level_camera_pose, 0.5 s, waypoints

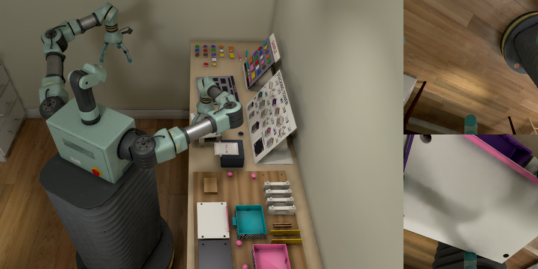R 44 1279 1251, -1 100 -1, 14 -1 -99, 142, tips 0 -81 146, 71 40 146, -71 40 147. L -416 1084 1535, 0 100 0, 88 0 -48, 142, tips 0 82 147, 71 -41 147, -71 -41 147. Base. Camera 1391, 2 74 67, 100 -2 0
R511820563499600499514499401142t500500500i500500500m500500500 L396771634500600500588500452142t500500500i500500500m500500500 B500500500

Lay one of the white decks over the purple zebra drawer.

R511820564500600500514500401132t500506502i485494505m516495505 L396771633500600500588500452142
